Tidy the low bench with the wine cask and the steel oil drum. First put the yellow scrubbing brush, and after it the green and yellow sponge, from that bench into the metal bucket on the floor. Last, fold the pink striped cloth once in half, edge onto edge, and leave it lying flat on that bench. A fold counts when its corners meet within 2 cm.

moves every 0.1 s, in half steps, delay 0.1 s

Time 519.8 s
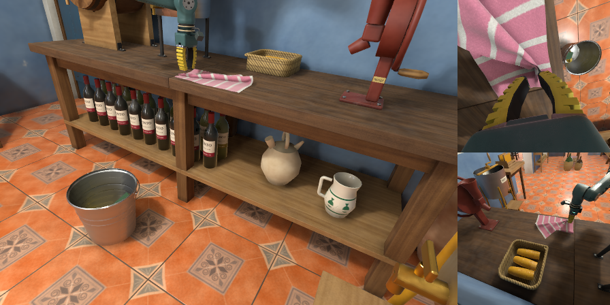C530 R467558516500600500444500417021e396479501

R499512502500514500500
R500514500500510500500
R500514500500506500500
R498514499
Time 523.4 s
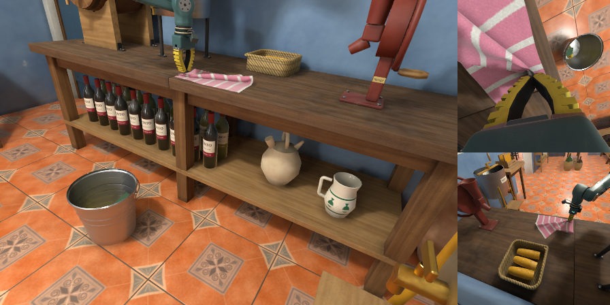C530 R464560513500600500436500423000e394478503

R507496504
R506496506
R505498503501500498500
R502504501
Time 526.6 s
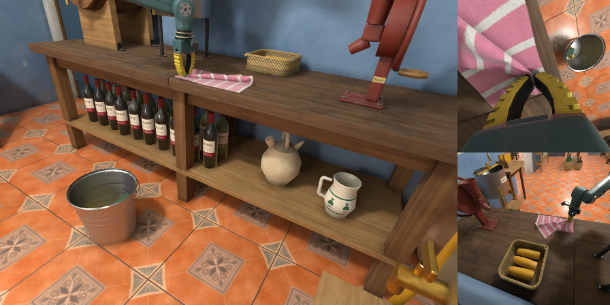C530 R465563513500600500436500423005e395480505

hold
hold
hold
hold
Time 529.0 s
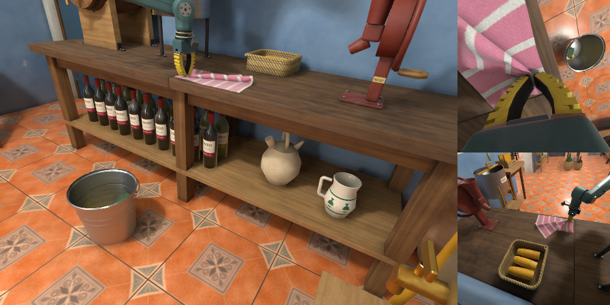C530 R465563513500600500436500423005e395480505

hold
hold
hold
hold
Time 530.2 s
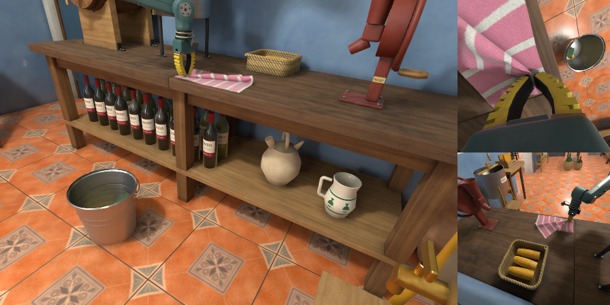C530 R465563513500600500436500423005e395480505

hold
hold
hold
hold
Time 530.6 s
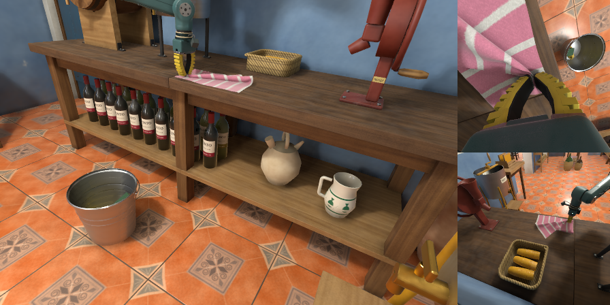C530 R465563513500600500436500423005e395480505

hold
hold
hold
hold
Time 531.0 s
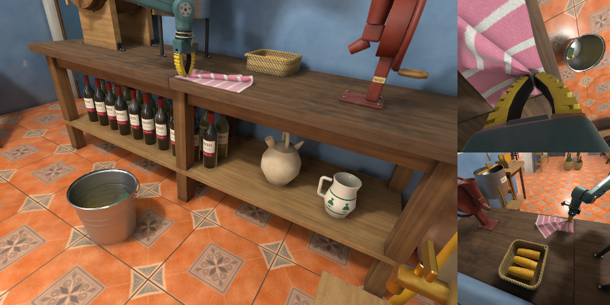C530 R465563513500600500436500423005e395480505

hold
hold
hold
R500500500500500500504
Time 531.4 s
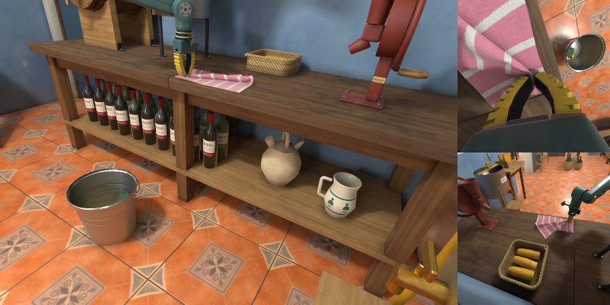C530 R465563513500600500436500423005e395480505

hold
R500500500500500500495
R500500500500500500495
R500500500500500500495
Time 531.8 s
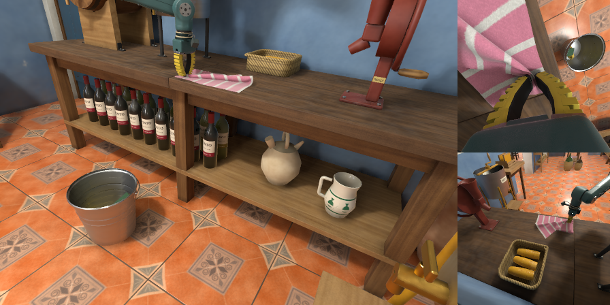C530 R465563513500600500436500423007e395480505

hold
hold
hold
hold
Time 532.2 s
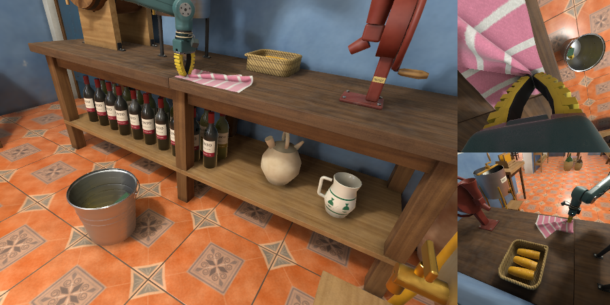C530 R465563513500600500436500423001e395480505

hold
hold
hold
hold
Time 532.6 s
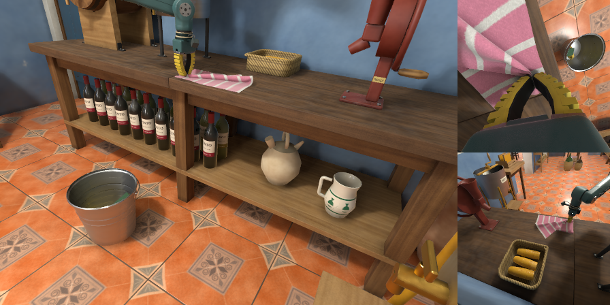C530 R465563513500600500436500423001e395480505

hold
hold
hold
hold
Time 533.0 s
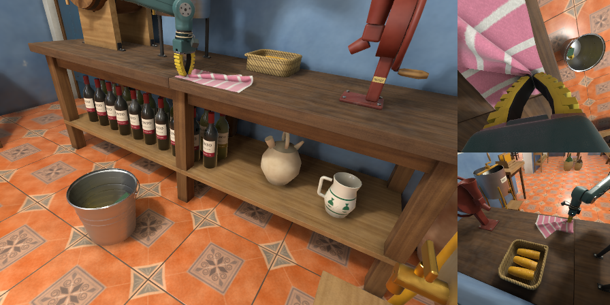C530 R465563513500600500436500423001e395480505

hold
hold
hold
hold
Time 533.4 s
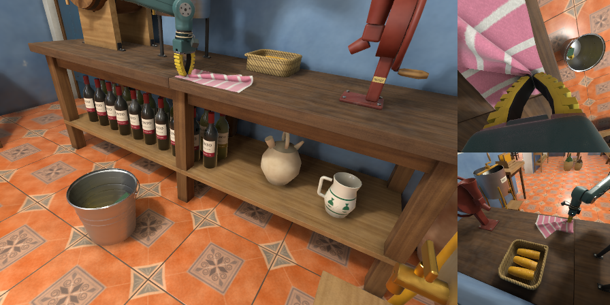C530 R465563513500600500436500423001e395480505

hold
hold
hold
hold
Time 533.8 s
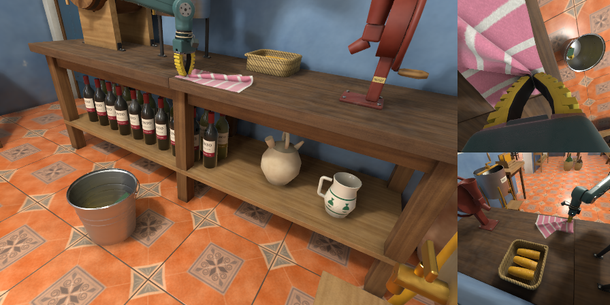C530 R465563513500600500436500423001e395480505

hold
hold
hold
hold
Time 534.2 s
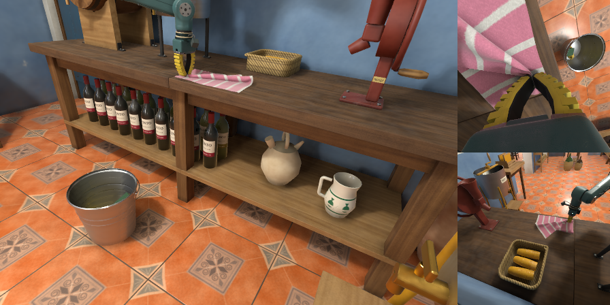C530 R465563513500600500436500423001e395480505

hold
hold
hold
hold
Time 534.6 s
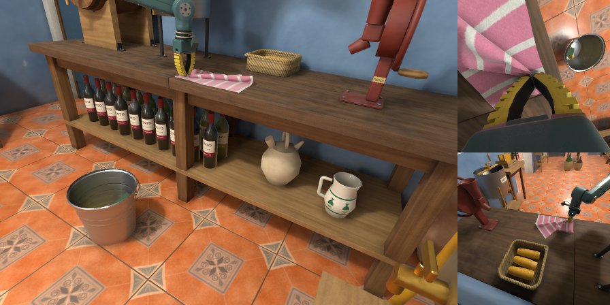C530 R465563513500600500436500423001e395480505

hold
hold
hold
hold
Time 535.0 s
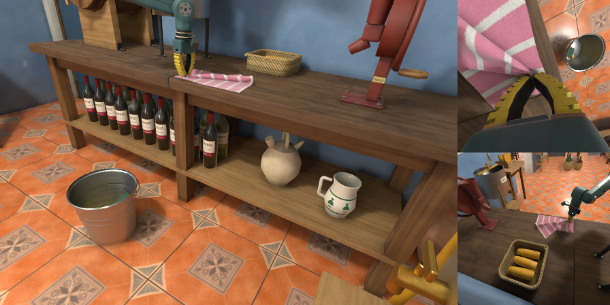C530 R465563513500600500436500423001e395480505

hold
hold
hold
hold
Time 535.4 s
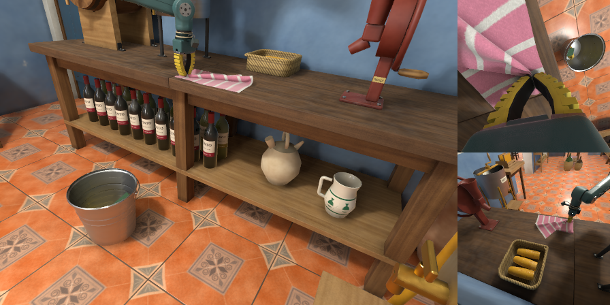C530 R465563513500600500436500423001e395480505

hold
hold
hold
hold
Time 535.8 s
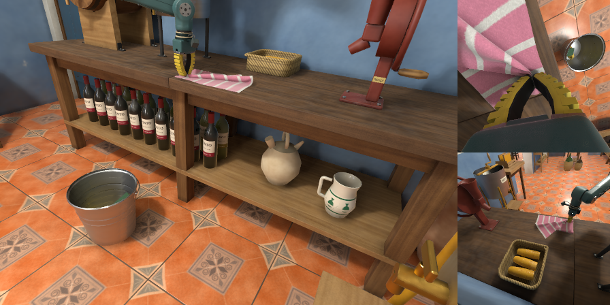C530 R465563513500600500436500423001e395480505

hold
hold
hold
hold
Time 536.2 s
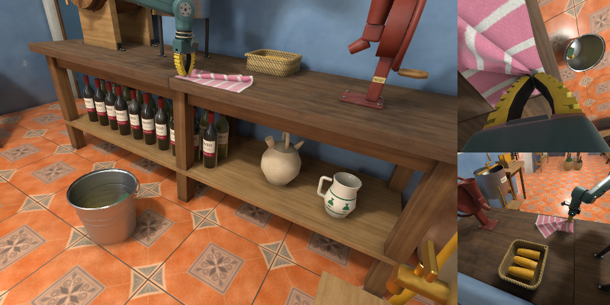C530 R465563513500600500436500423001e395480505

hold
hold
hold
hold
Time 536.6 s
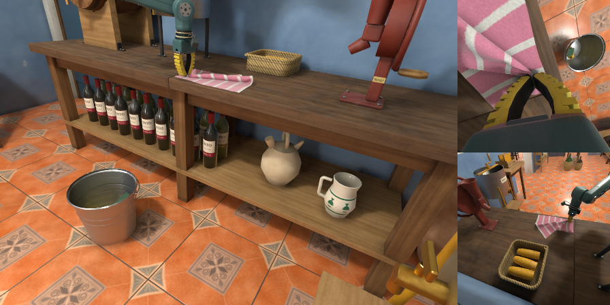C530 R465563513500600500436500423001e395480505

hold
R498496499504498498500
R498490496509496494500
R496486495515494491500
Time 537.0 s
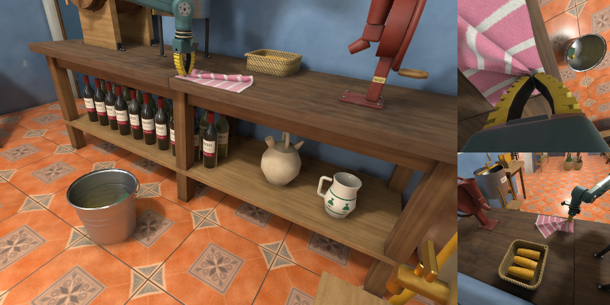C530 R465563513501600502437502422001e394479505

R496486495520492487500
R495490497521490485500
R493494496521492485500
R496496495520492487500
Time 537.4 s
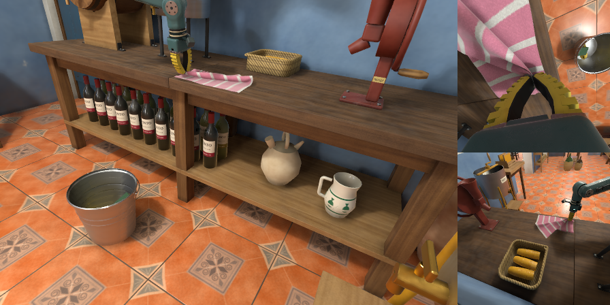C530 R463560512511598517443520420001e390478523

R499496494520492487500
R497498493521494485500
R498502496524494484500
R496504495528492485500
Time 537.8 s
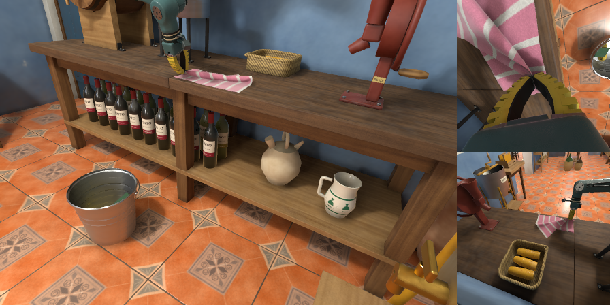C530 R463560511520593531449537422001e402481545

R497504493529490483500
R497502493526492485500
R496502495518494490500
R497502498509498496500
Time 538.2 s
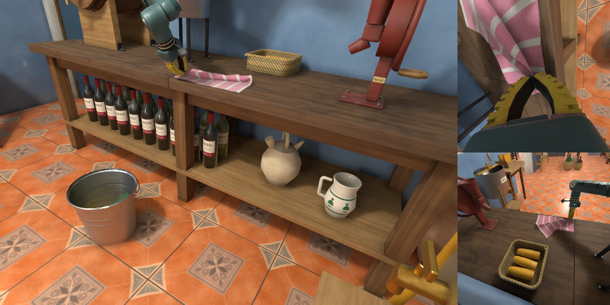C530 R463560510529581550460558429001e421487548

hold
hold
hold
R503492502502498501500
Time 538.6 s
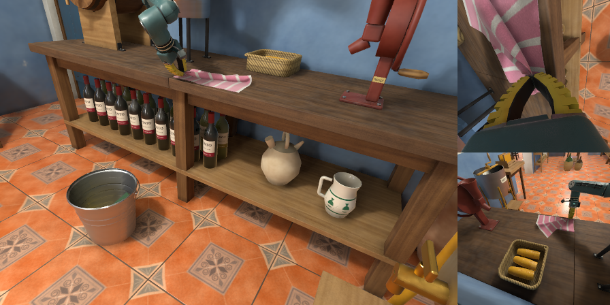C530 R462560510530579554462562431001e424488546

R505482508
R507472511503500499500
R508466514504500498500
R509462515505500496500
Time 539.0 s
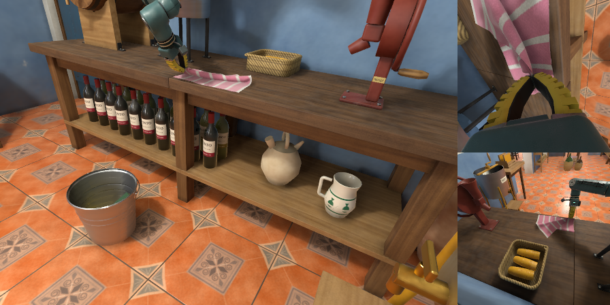C530 R463556512530578555462563432001e422487547

R510462518
R512464522506500499500
R513466520506500499500
R515468521504500498500
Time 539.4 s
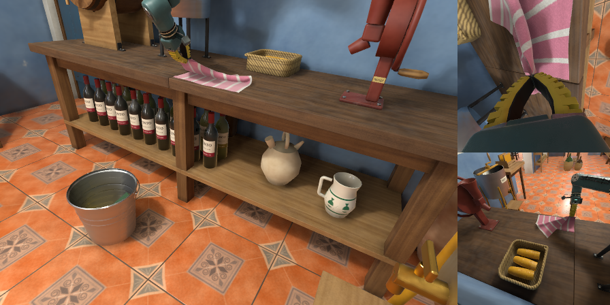C530 R466548515531576557463565434001e419485549

R515468526504500498500
R515468526
R514472523
R511478521
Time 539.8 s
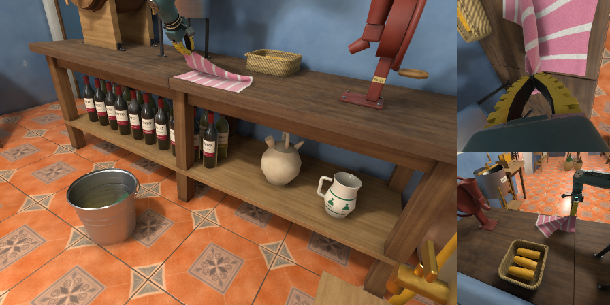C530 R469542520531575559464566434001e413482550

R509484515501500498500
R506490509
hold
hold
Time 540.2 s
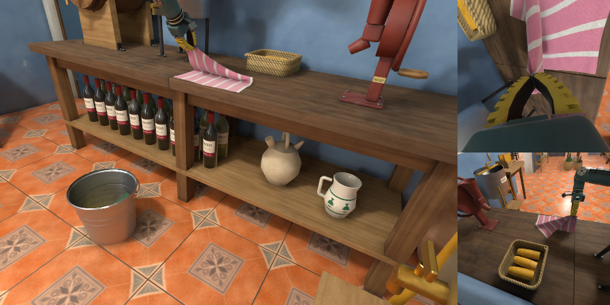C530 R471538524531575559464567435001e408480549

hold
hold
R496506495507500497500
R493510489511502493500
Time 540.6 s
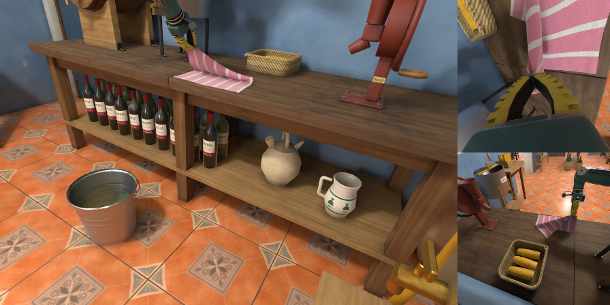C530 R471538523532574559464567435001e408480549

R493510484515502491500
R489512484517502492500
R491514485514502492500
R493510489511500493500
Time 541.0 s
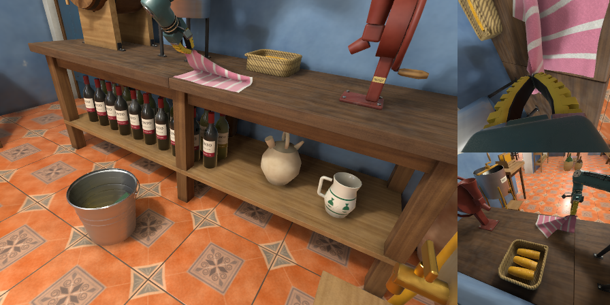C530 R468541520538564567468577444001e420484551

R493508489510500495500
R493508489510502495500
R492508490510502495500
R494508491510502495500
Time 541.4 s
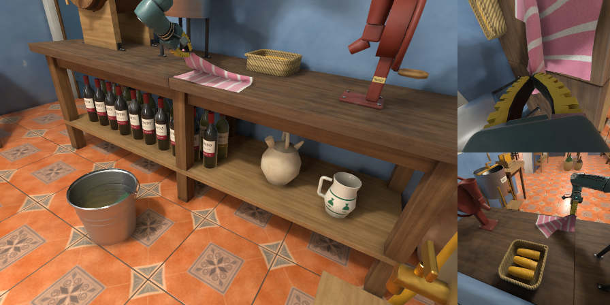C530 R467542518542556571472583451001e428482546

R495510490510502495500
R493512489511502493500
R493512489511502493500
R493512489510502495500
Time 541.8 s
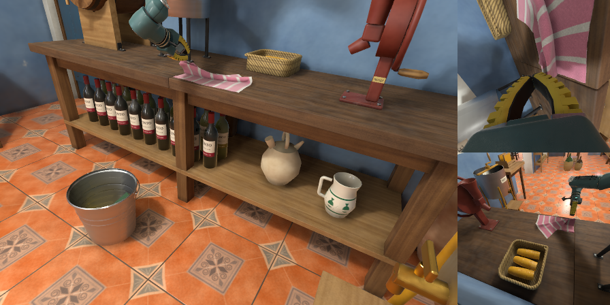C530 R465545515546547575476588459001e433478538

R493514489513502494500
R495510492509502496500
hold
R500502504500500500500
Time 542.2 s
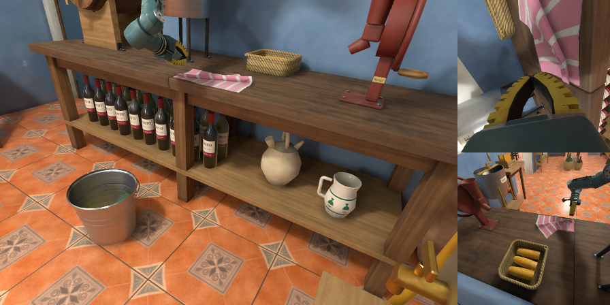C530 R464547513549540577479592466001e437476527

hold
hold
R500502500491500506515
R501502503480500513519
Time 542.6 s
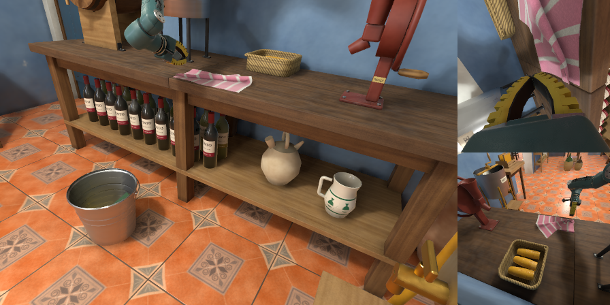C530 R464547513549541577478591465001e436476528

R500502504472502518500
R499504502469502519507
R501504498471502517500
R501502498473502516500e461508556
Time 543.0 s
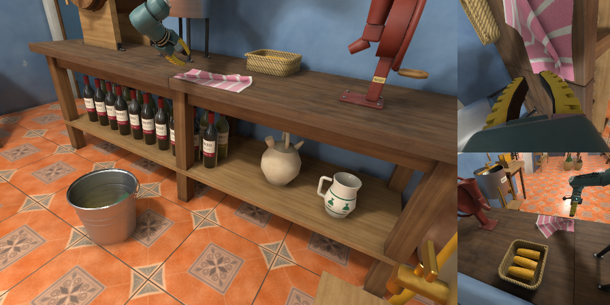C530 R464548514542562566467579448026e433471537

R499502502475502517500
R501502503473502516500
R502504501471502517500
R500506500469502519500
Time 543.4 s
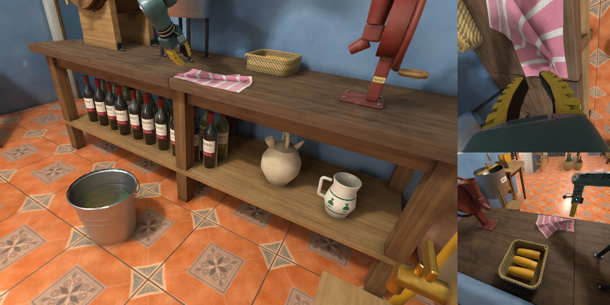C530 R465548514533579552456562434026e422472548

R500508500472502518500
R503510499473502516500
R504512500473504516500
R503512502474504515500
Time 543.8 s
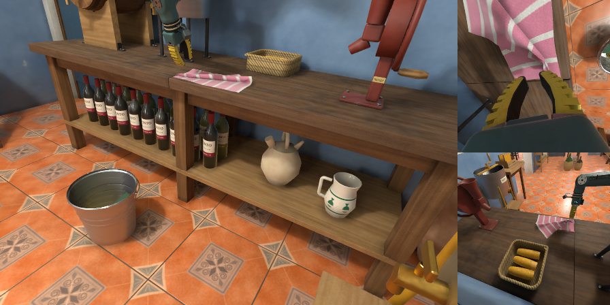C530 R465551514521592533448540424026e402472545

R502512501477502514500
R503514502477502514500
R502516504476504516500
R502518504476504516500
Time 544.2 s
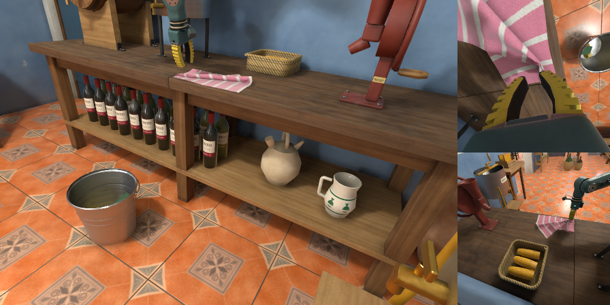C530 R465553515512598518443521420026e390471521

R505514503477502514500
R503510502481502512500
R501506503
Re501524491
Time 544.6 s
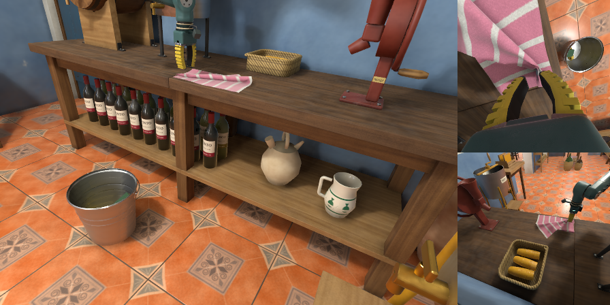C530 R466556515501600500440500420026e396473502

Re495524497
R502500501500500500500
R500500500
hold
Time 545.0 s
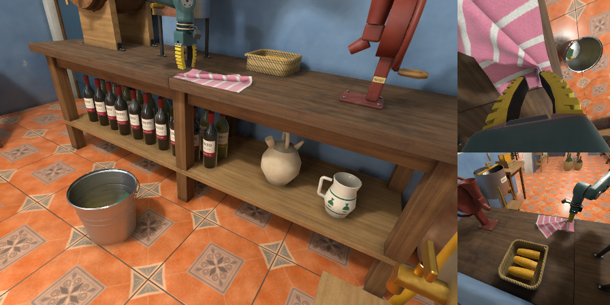C530 R466557515500600500440500420026e396474501

hold
hold
hold
R497500501
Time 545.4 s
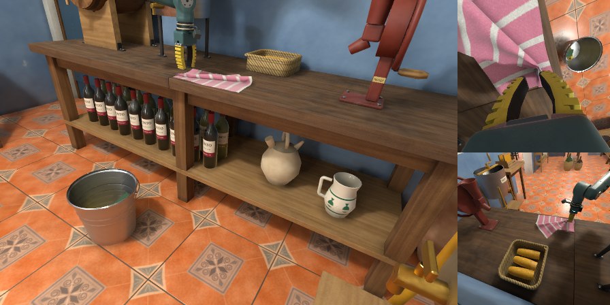C530 R466557515500600500440500420026e396474501

Re495518497
Re496518500
R502500501e496516502
Re499516502
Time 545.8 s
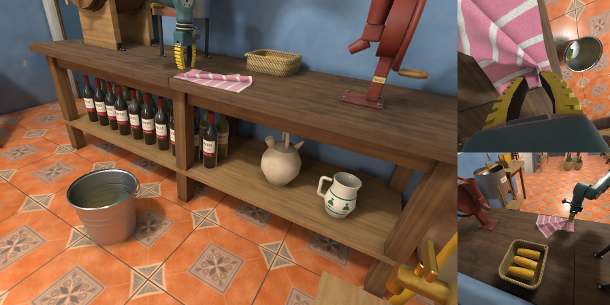C530 R465557515500600500440500420026e396474501

hold
hold
R499502502
R497504501
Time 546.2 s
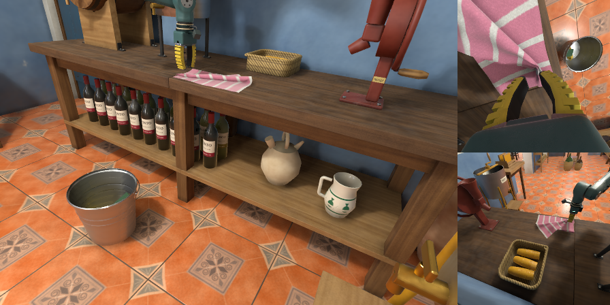C530 R466557515500600500440500420026e396475501

R494506501500498500500
R493508503500496500500
R493510503
R493512503502498501500
